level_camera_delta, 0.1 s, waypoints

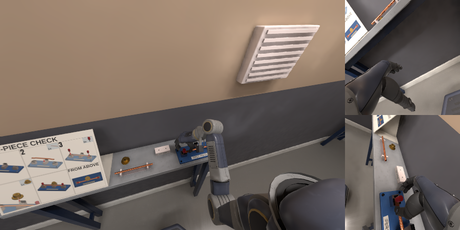R 67 571 376, 2 100 -1, -92 2 38, 47, tips 15 16 124, 24 77 125, 6 78 126, -10 40 65, -22 40 58. L -202 828 3, -6 97 23, 33 23 -92, 96, tips 15 12 123, 21 -106 124, 4 -106 125, -13 -107 122, -28 -104 102. Base. Head -15 40. Camera 1526, 0 64 76, 100 0 0

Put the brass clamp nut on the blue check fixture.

R388473488500500500501t500500500i500500500m500500500r500500501l501499502 L500500500501501500500 B500501500 E499500
